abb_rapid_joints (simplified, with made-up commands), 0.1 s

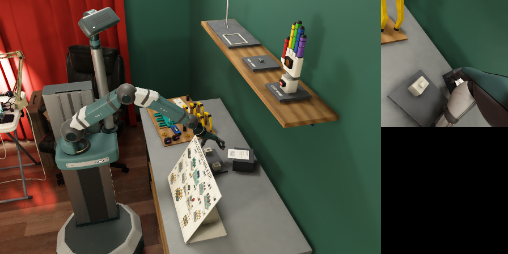R joints -83 50 77 16 -14, 145 699 82, 14 0 -99, -6 100 -1, 96, tips 15 -22 117, 21 115 120, 4 116 119. Torso joints 602. Base. Camera 1499 233 1258, -79 20 -58, 25 97 0
MoveAbsJ [-82.5,50.1,76.5,16.2,-13.6], v10, fine, tool0;
g_MoveTo 96.0;
Set_thumb [15.5,-22.2,117.4];
Set_index [20.7,114.6,120.3];
Set_middle [4.4,116.4,119.3];
Set_torso [601.6];
Set_base [0.0,0.0,0.0];

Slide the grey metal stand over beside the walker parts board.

MoveAbsJ [-82.4,53.0,75.2,14.1,-13.6], v150, fine, tool0;
Set_thumb [15.5,-22.4,117.3];
Set_index [21.5,118.6,116.8];
